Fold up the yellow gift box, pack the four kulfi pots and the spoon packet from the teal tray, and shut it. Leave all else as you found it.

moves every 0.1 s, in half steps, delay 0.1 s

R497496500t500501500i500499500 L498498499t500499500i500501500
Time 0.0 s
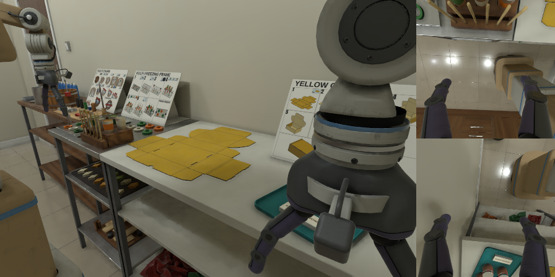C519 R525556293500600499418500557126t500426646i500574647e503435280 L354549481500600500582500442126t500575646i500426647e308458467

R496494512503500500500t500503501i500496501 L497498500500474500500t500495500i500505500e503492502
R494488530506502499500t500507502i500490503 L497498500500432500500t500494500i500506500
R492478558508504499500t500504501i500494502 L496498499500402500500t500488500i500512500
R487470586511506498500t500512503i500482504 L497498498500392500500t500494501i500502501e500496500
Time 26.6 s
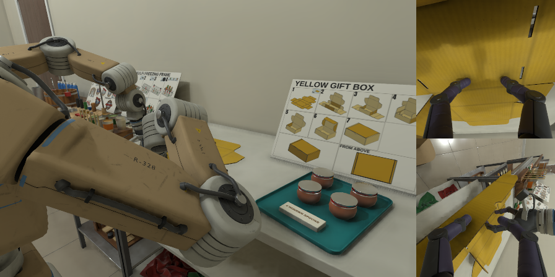C519 R452574409465561571472421554050t500464647i500530647e500553315 L455589447523595521431501572056t500536646i500464646e391500444

R550514430502490501500t500504499i500502500
R566514433502492501500i500501500
R566502470500490500500
R555488519500488500500 Lt500502502
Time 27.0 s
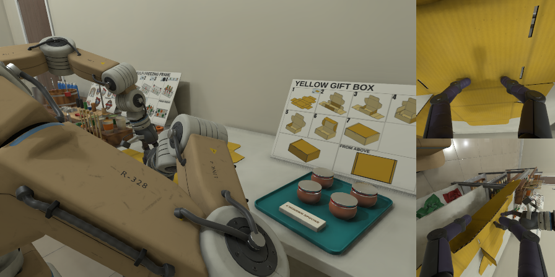C519 R461577394458559569468419550050t500466646i500533647e501549294 L455589447523595521431501572056t500536646i500464646e391500444

R539480558497484500500 Li500491502
R523478571494482498500
R504478575494480495500 Lt500502501
R480482575494480492500e511462613
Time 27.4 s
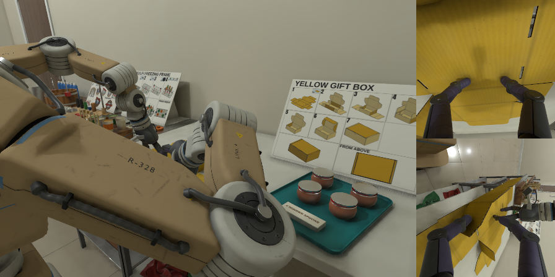C519 R470575401451560563463420547051t500465646i500533647e505545305 L455589447523595522431500572055t500536646i500464647e391500444

R456490565492478491500t500502500e505454600
R441496552491480489500e498458588
R431502533492484491500t500503500e489478570
R430508516494488492500e488492548
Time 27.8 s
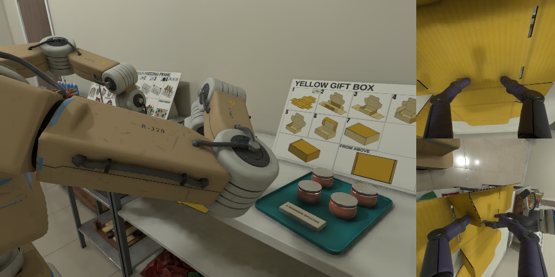C519 R462573415445566551451425545050t500466646i500533647e505537327 L455589447523595522431500572055t500536646i500464647e391500444

R438508501497492495500e493494526
R454504495498496499500e496498510
R484500497500502500500e501498498 Lt500503500
R519494503500510500500
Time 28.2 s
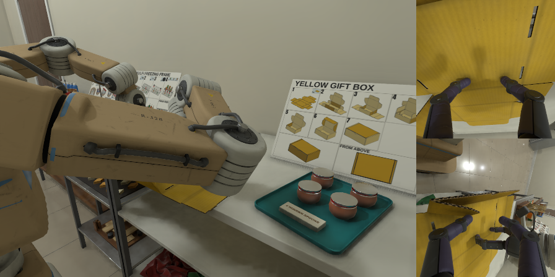C519 R450575416445570546446428544049t500468646i500533647e504536334 L455589447523595522431500572055t500536646i500464647e391500444

R548490502498522499500t500499500
R565486496495530496500
R573480487494534495500
R575472484492536493500t500501500i500499500
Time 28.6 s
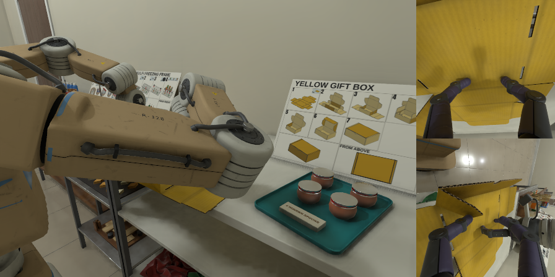C519 R459573416452571552451430552049t500467646i500533647e506534329 L455589447523595521431501572056t500537646i500464646e391500444

R571472495492528485500t500501500e516454490
R558480516488514474500t500502500i500498500e508432531
R545488534486500467500t500503499i500495499e498418557 Lt500502501i500490502
R537492540485494463500t500501500i500499500e487416566
